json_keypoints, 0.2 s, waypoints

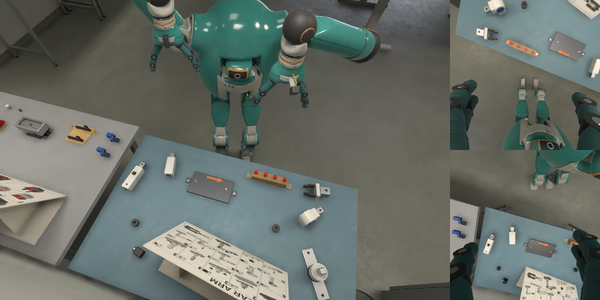R 291 -233 426, 0 0 -100, 0 100 0, 126, tips 0 -75 146, 12 74 147, -12 74 147. L 461 91 423, 0 0 -100, 0 -100 0, 126, tips 0 75 145, 12 -74 147, -12 -74 147. Base. Camera 956 -82 967, -52 1 -85, 3 100 -1
{"right": {"points": [290.6, -233.4, 546.2, 290.6, -306.4, 426.1, 290.7, -160.3, 426.2], "thumb": [0.0, -74.9, 145.6], "index": [11.5, 73.6, 146.7], "middle": [-11.5, 73.6, 146.7]}, "left": {"points": [461.3, 91.3, 542.8, 460.9, 18.1, 422.9, 461.0, 164.2, 422.7], "thumb": [0.0, 75.1, 145.4], "index": [11.5, -74.1, 146.5], "middle": [-11.5, -74.1, 146.5]}, "base": [0.0, 0.0, 0.000]}

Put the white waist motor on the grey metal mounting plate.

{"right": {"points": [289.3, -233.4, 547.2, 289.6, -306.3, 427.1, 289.7, -160.2, 427.3]}, "left": {"points": [463.9, 99.5, 537.8, 466.7, 26.4, 417.9, 460.4, 172.3, 417.7], "thumb": [0.0, 72.1, 145.4], "index": [11.5, -70.1, 146.5], "middle": [-11.5, -70.1, 146.5]}, "base": [-0.1, 0.0, 0.000]}
